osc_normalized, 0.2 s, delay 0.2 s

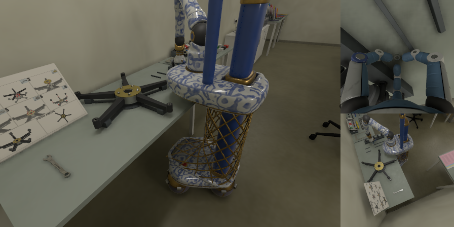R 359 -260 792, -1 0 -100, 92 39 -1, 23, tips 0 -20 133, 17 10 132, -17 9 132. Base. Camera -352 842 1296, 50 -66 -56, -81 -58 -3

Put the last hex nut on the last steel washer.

[0.001, 0.000, -0.021, -0.004, -0.001, 0.007, 0.67, 0.000, 0.000, 0.000, 0.000, 0.000, 0.000, 0.000, 0.000, 0.000, 0.000, 0.000, 0.000]
